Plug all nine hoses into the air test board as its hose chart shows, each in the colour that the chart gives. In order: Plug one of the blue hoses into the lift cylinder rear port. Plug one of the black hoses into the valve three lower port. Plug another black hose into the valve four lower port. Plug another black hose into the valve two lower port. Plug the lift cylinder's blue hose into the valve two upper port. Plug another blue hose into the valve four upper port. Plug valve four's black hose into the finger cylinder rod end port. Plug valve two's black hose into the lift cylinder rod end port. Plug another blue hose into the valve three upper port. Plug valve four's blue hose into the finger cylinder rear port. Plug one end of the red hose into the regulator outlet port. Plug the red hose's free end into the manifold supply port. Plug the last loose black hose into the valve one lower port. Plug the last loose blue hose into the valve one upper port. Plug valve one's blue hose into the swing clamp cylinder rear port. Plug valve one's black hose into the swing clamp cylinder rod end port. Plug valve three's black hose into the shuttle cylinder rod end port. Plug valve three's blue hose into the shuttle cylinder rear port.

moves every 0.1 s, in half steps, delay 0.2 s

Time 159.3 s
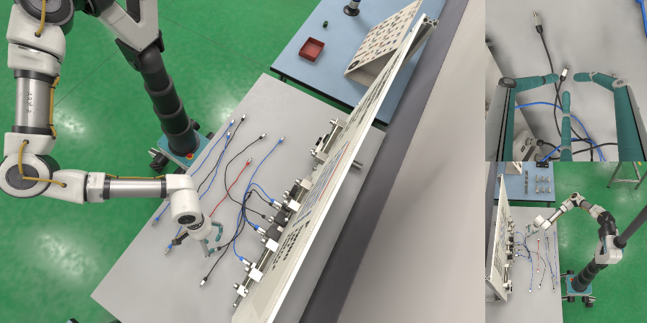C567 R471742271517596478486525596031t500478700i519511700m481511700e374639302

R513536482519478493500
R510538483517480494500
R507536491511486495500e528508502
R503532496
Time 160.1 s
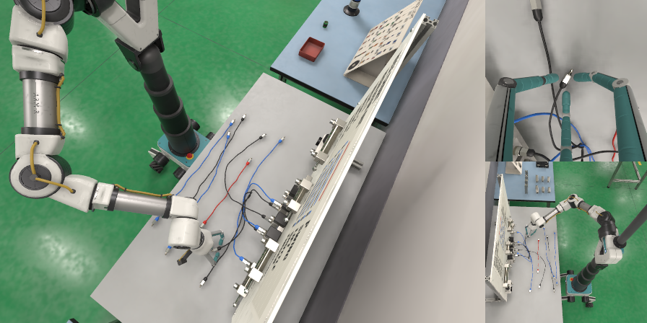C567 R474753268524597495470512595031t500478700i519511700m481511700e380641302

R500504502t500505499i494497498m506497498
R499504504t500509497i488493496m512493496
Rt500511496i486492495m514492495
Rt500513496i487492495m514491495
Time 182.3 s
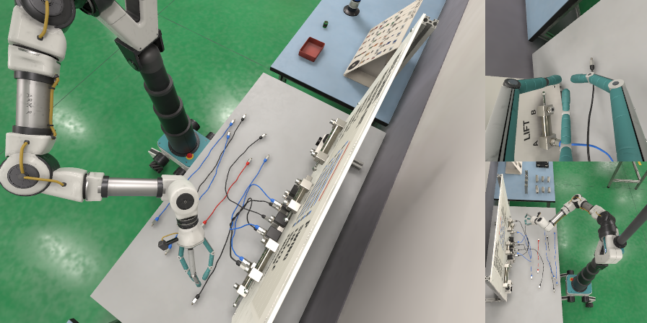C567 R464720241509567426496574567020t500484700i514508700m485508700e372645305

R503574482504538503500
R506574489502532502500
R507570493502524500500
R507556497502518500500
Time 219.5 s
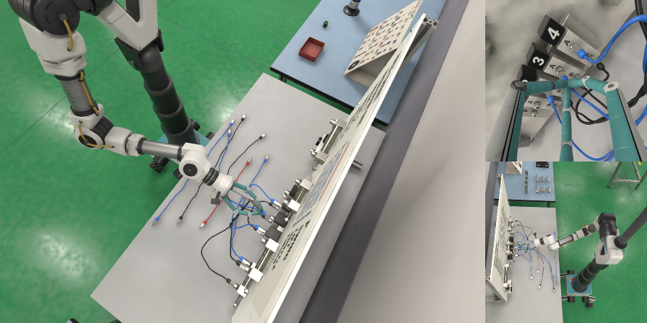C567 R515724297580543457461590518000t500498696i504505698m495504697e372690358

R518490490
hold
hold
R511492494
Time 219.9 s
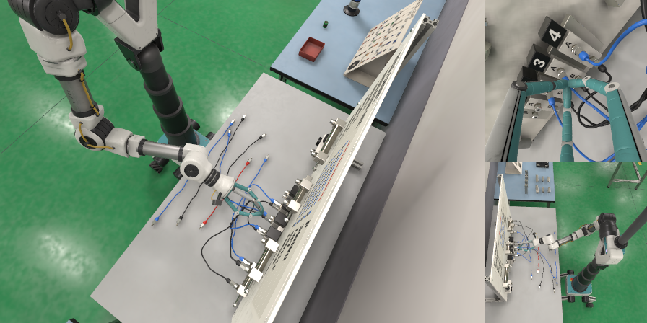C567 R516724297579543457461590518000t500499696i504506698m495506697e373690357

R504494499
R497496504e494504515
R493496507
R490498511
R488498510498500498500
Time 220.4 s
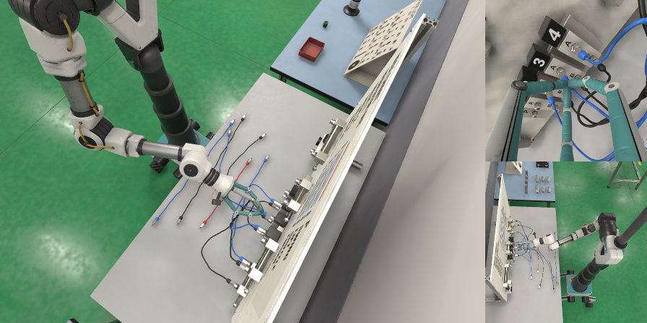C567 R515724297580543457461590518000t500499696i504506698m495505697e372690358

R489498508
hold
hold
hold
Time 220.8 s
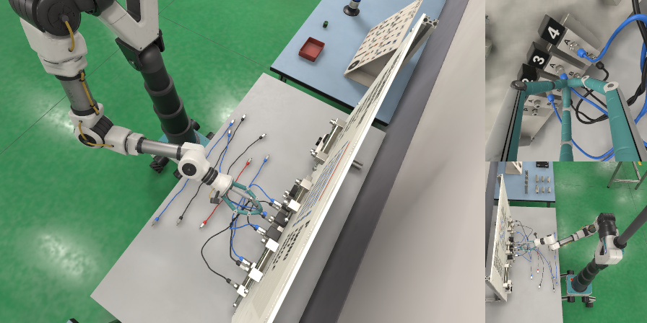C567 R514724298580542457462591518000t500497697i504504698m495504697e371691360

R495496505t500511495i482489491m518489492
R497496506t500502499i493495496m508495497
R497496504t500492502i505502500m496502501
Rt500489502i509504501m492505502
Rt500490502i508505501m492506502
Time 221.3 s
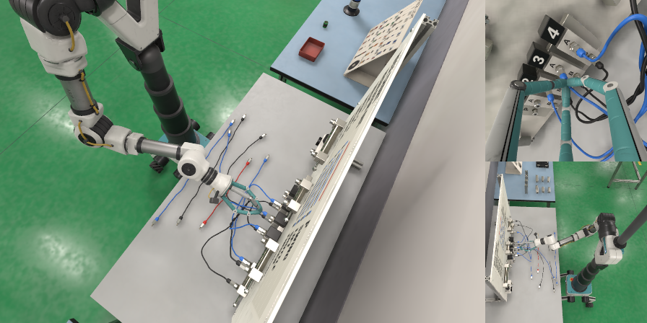C567 R514724298580542457462591518000t500496697i505503698m495503698e371691360

Rt500495501
R502498502i501501500m498501500
Ri499500500
Rm501500500
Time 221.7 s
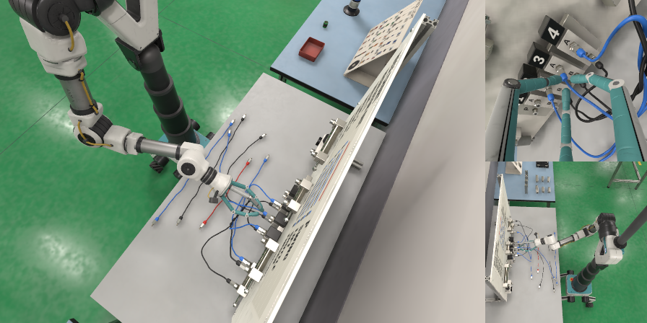C567 R513724298580542457462591518019t500485699i514508699m486508700e370691360

hold
R497494504
R491488507
R484478516500498500500
R476468527500494500500
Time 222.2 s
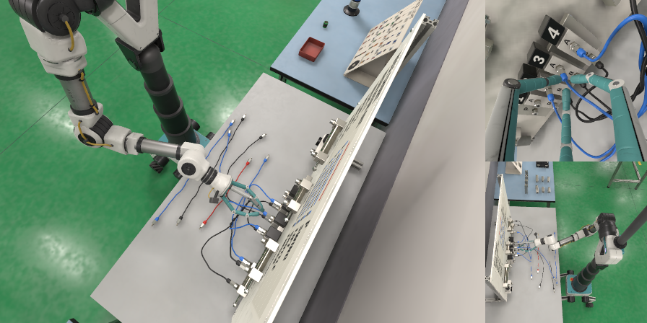C567 R514724298580542457462591518018t500484700i513508699m487508700e371691360

R476458543500486502500
R477458559499476506500
R485460575499464508500
R490468583499456508500e448436398
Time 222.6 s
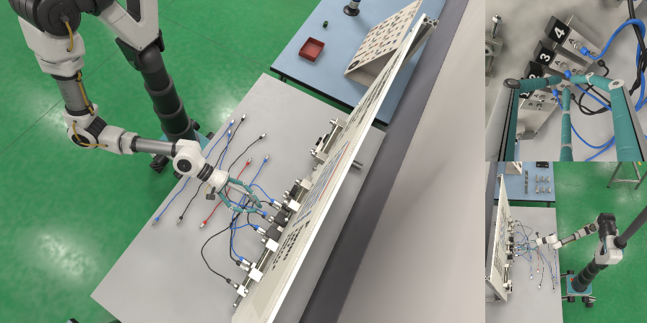C567 R510720302581542459461591517018t500484700i513508699m487508700e365689358

R494482584501452506500
R498498581501450504500
R502512573502450500500
R505524565502450498500
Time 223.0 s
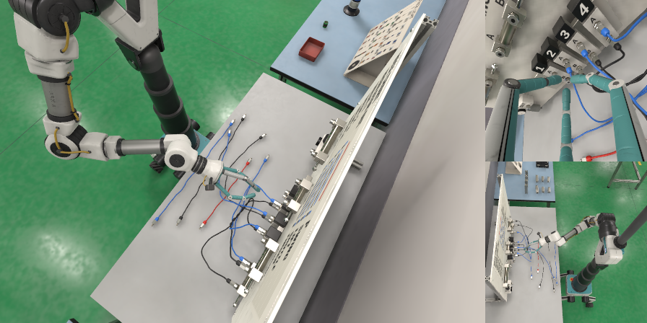C567 R509715315586545477455589507018t500484700i513508699m487508700e357680343

R507530562503450496500
R508532560503450494500
R510534560503450494500
R510534558503450494500
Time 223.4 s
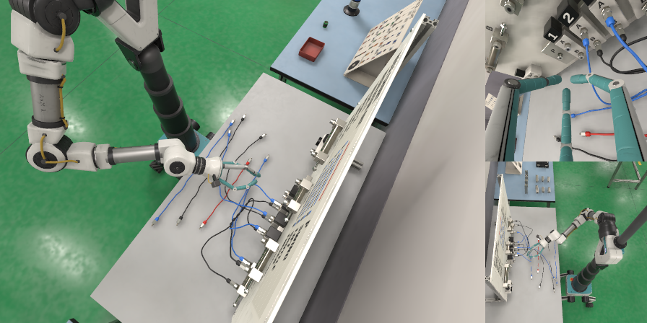C567 R510718329589545502455589495018t500484700i513508699m487508700e357670329

R510536556503450496500e585420413
R510540554500450500500e598426425
R511546548497452506500
R514556542494456515500
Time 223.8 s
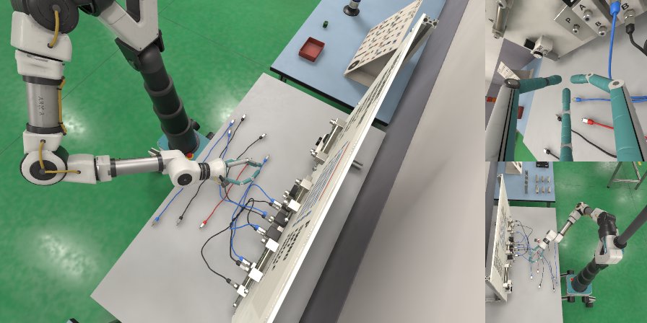C567 R512724340587541528461591485018t500484700i513508699m487508700e366659315

R516566533489462523500
R518572527486468528500
R516568518484474528500
R512552514486480524500
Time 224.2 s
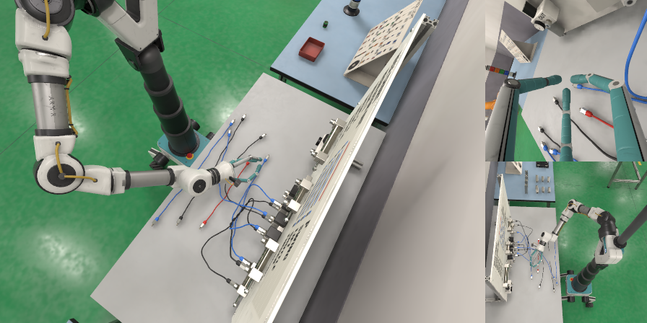C567 R514733349575547547462588473018t500484700i513508699m487508700e384650307

R507534507490486517500
hold
hold
hold
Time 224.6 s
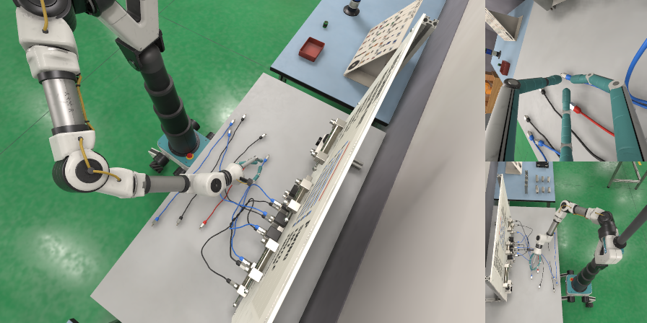C567 R516744351562559551454580462018t500484700i513508699m487508700e401643305

hold
R505506511495496503500
R512514516493490505500
R523526524490482511500
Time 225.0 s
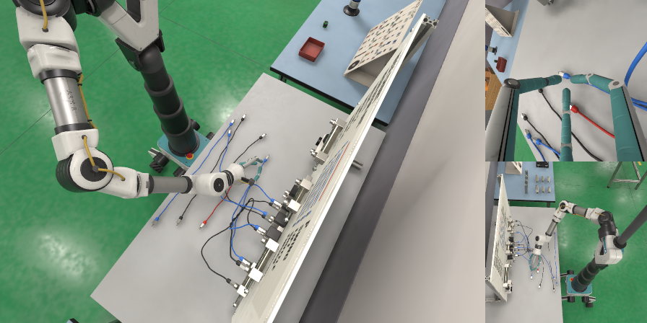C567 R516745351560561552454579460018t500484700i513508699m487508700e403642305

R530534529488478512500
R529536526488480512500
R521534523491486509500e569496526
R512526514
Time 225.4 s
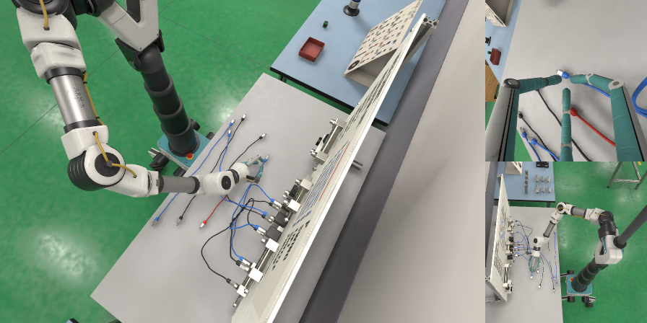C567 R518749354553566553454575453018t500484700i513508699m487508700e413640307

R505518511
R503510505
R501506504t500503500i498499500m502498500
R499504504t500505500i496498500m504498500
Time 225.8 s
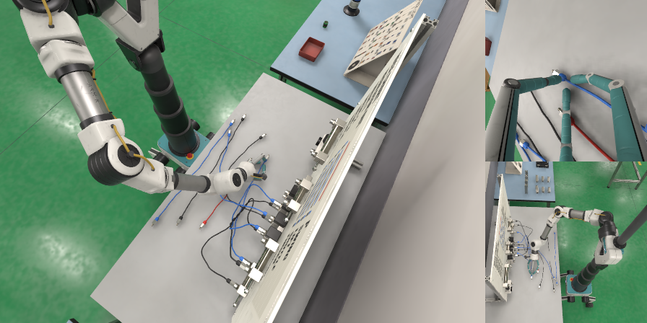C567 R521755357547570554454572448018t500484700i513508699m487508700e422640310

R499506504t500505500
Rt500501500i500501500m500501500
R499504504t500505498i494498498m506498498
Rt500512496i486494495m514494495
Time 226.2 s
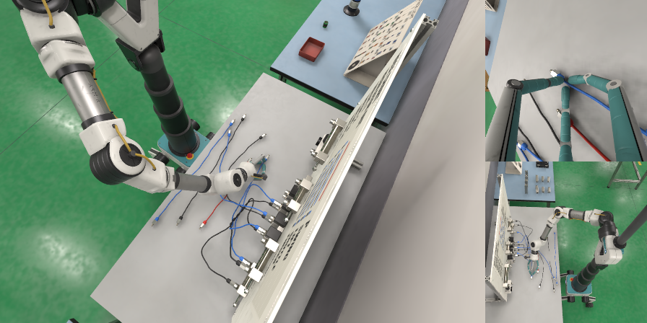C567 R521756357547570554454572448009t500489700i510504699m491504699e422641311

Rt500518493i479489491m522489491
R500500502i480490491m521490491
Rt500516493i480490490m522489490
Ri480490491
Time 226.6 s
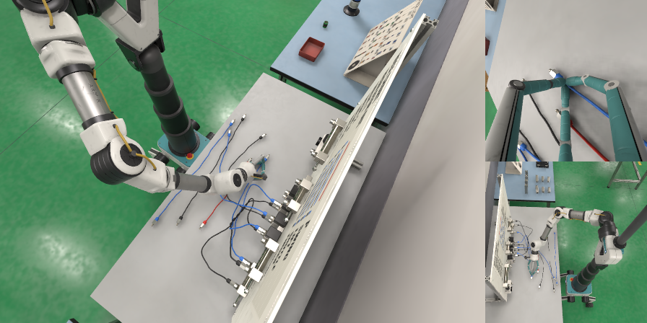C567 R521756357547570554454572448001t500493698i506502697m493502698e422641311

hold
hold
R500492502
R497484504
R491460509500506500500
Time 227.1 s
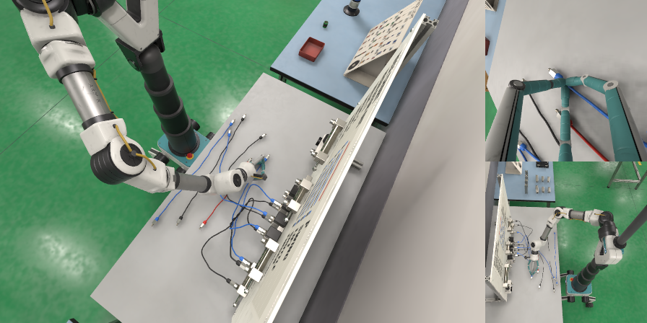C567 R521756357547570554454572448000t500494698i505502697m494502698e422642311

R484436514500514500500
R472410510500522498500
R461394504500530498500
R451386491500534498500
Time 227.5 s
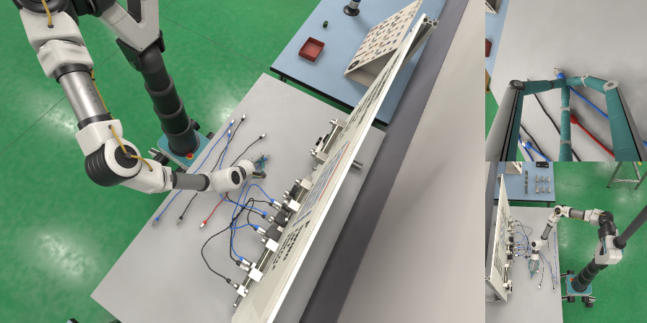C567 R520752358549570552452571449000t500495697i506502698m494502698e419638308

R446384480500538498500
R444384470500538498500
R442386465500540498500
R443390461500540498500e386454478
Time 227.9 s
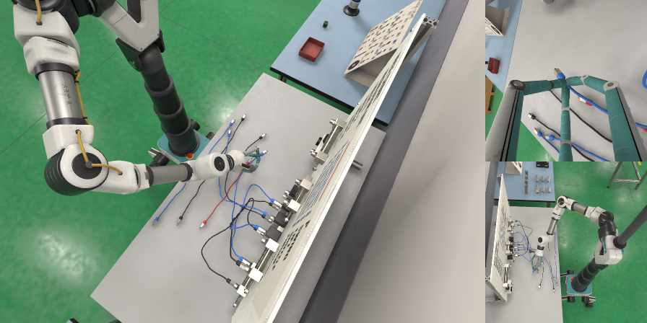C567 R513734356558570542444572458000t500495697i506502698m494502698e404628299

R447396458500542498500
R455408449500544498500
R464420442500546498500
R469430435500546498500
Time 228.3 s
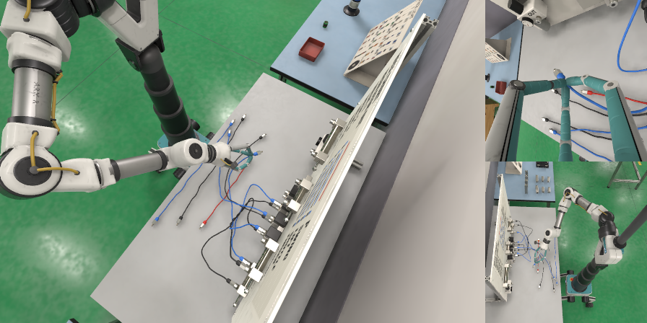C567 R504716348567569528437572472000t500495697i506502698m494502698e386620295

R473434434500548498500
R473438432500548498500
R476438430500548498500
R478442428500548498500
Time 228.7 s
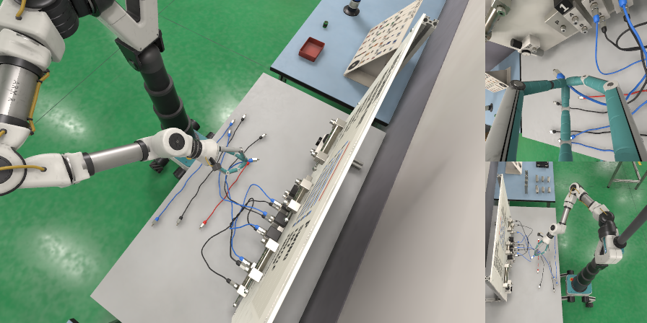C567 R499704336572568510432573490000t500495697i506502698m494502698e373616295

R483444425498546498500
R487454421498544498500
R494462416498542498500
R498470413500542498500
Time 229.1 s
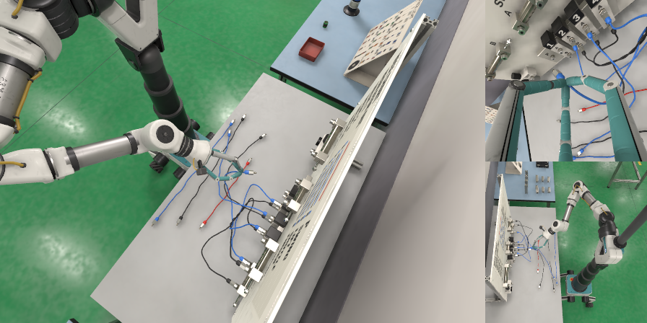C567 R495695323573568490433574508000t500495697i506502698m494502698e366614295

R501474411500540500500
R503478411500538500500
R504480418498534500500
R503482434498528498500
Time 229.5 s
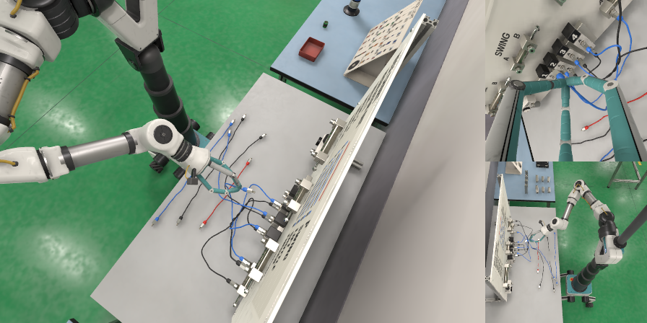C567 R494690307569567473437574524000t500495697i506502698m494502698e364613296

R503486452498520500500
R502490474500512500500
hold
R500496500498504500500
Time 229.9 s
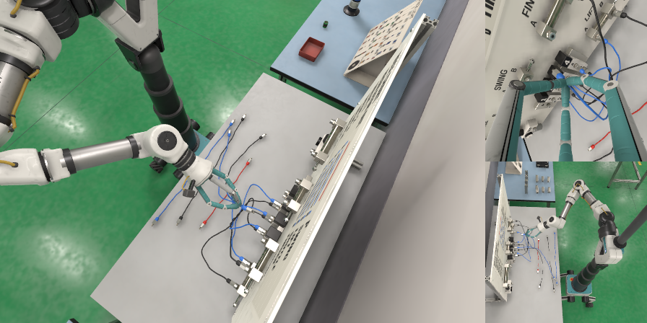C567 R494687294564567462442575534000t500495697i506502698m494502698e366612295

hold
hold
R499498504500500500500
R498498498
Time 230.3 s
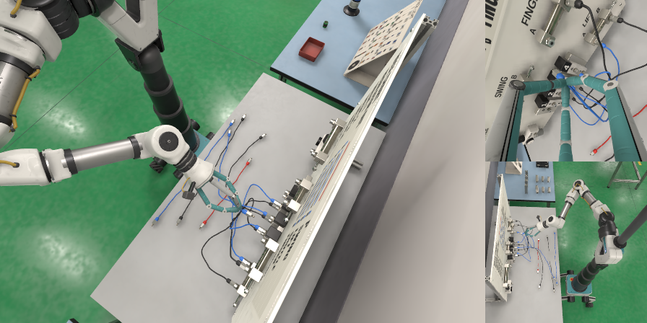C567 R494687292563567460444575535000t500495697i506502698m494502698e367612295

R497500490498502498500e490494501
R497500475497506495500
R500504460495510491500
R503506452494512489500
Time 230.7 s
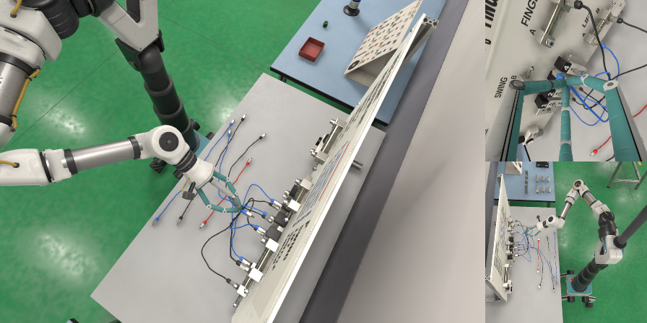C567 R494687291563566459444575535000t500495697i506502698m494502698e366612295

R507510451493512491500
R512508461495508493500
R514508474497506495500
R510506485
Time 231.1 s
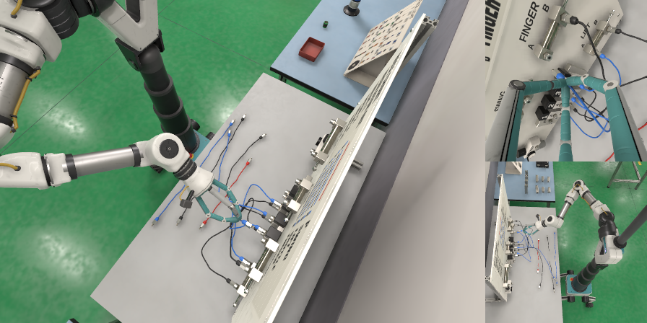C567 R495688284563562454450578536000t500496697i506502698m494502698e366613295

R507502497
hold
hold
hold
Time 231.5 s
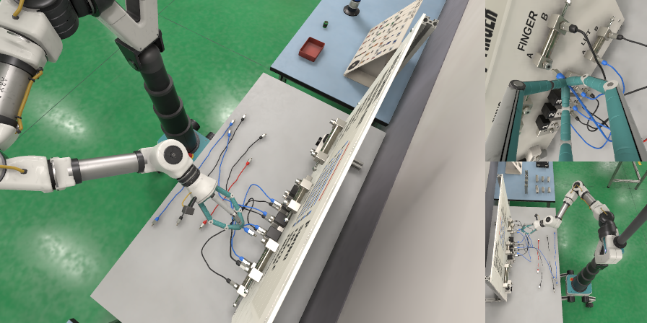C567 R496689279563560451452580536000t500496697i506502698m494502698e368614295

R506496499
R513496496
R517494492
R519494493
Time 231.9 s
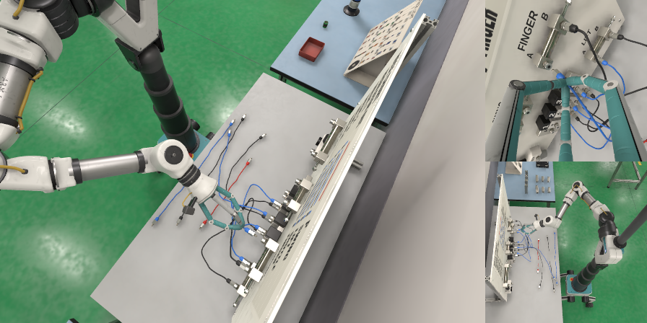C567 R497689279563560451452580536000t500496697i506502698m494502698e369615295

R518494490
R517494492
R515494494
R513494496
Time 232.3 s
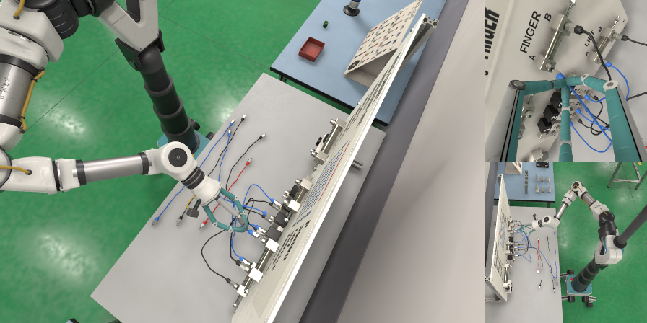C567 R500689278563560451452580536000t500496697i506502698m494502698e371615295

hold
hold
hold
R509494495
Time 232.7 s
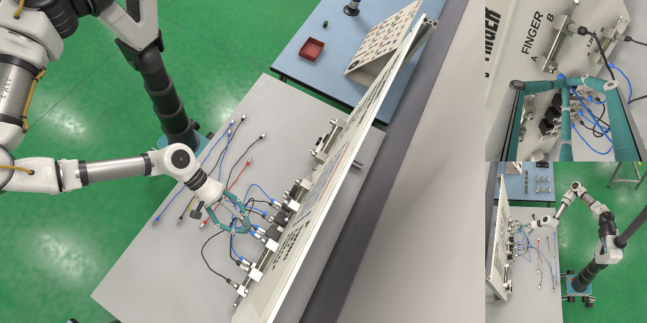C567 R501689277563560451452580537000t500496697i506502698m494503698e372615294

R513494494
R518492490t500513495
R522494489
R524492487
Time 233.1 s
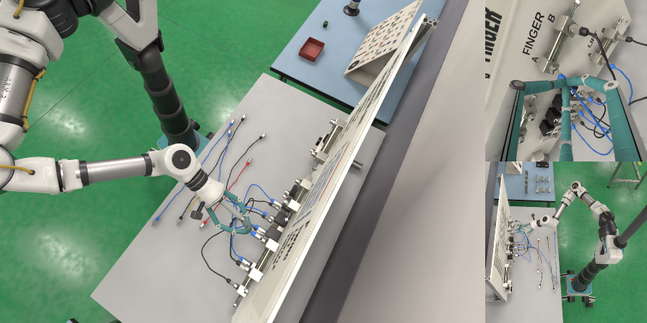C567 R502688276563560451452580537000t500497697i506503698m494504698e373614294

R526490486i479488490
R528490486
R528490486
R524490485
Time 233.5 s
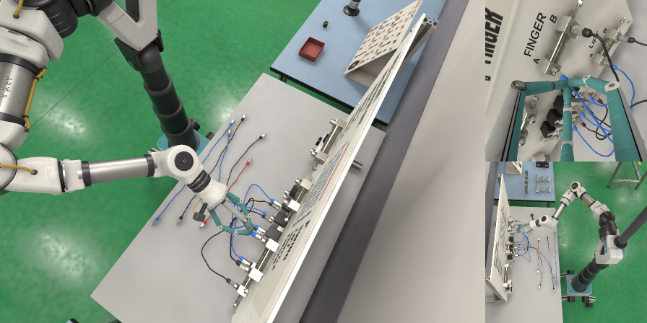C567 R504688275563561452452579537000t500499696i506506698m495506698e375614294

R522490487498498498500
hold
hold
hold
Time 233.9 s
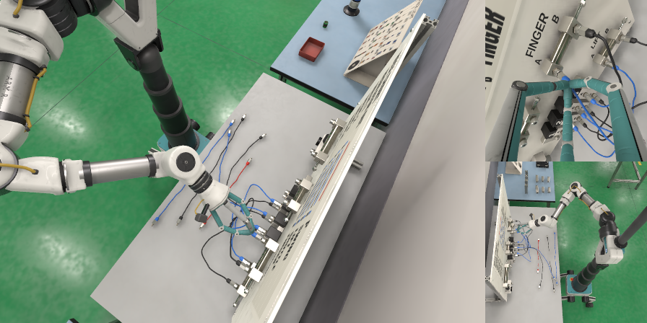C567 R505688275563561452451579537000t500501695i504508697m495507698e376614294

hold
R507494497
R500494500
R493496503
